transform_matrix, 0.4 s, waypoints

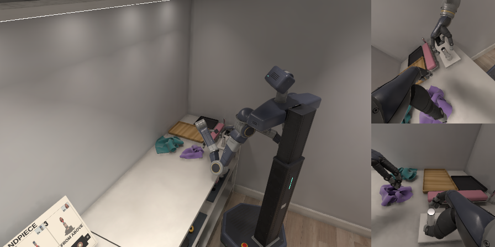R 417 32 83, -2 56 -83, 99 13 6, 53, tips 15 13 124, 24 80 126, 6 81 126, -10 40 66, -21 39 60. L 405 224 124, 0 0 -100, -57 82 0, 96, tips 15 12 123, 21 -106 124, 4 -106 125, -13 -107 122, -28 -104 102. Base. Camera -753 1221 1179, 71 -49 -51, -56 -83 2
right matrix: -0.146 0.989 -0.023 0.417 0.815 0.133 0.564 0.032 0.561 0.064 -0.825 0.083; gripper: 0.053; thumb: 0.015 0.013 0.124; index: 0.024 0.080 0.126; middle: 0.006 0.081 0.126; ring: -0.010 0.040 0.066; little: -0.021 0.039 0.060
left matrix: -0.823 -0.568 0.003 0.405 -0.568 0.823 0.005 0.224 -0.005 0.002 -1.000 0.124; gripper: 0.096; thumb: 0.015 0.012 0.123; index: 0.021 -0.106 0.124; middle: 0.004 -0.106 0.125; ring: -0.013 -0.107 0.122; little: -0.028 -0.104 0.102
base: 0.000 0.000 0.000

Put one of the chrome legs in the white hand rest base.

right matrix: -0.291 0.957 -0.012 0.416 0.946 0.290 0.145 0.033 0.142 0.031 -0.989 0.083; thumb: 0.015 0.012 0.124; ring: -0.010 0.040 0.065; little: -0.022 0.039 0.060
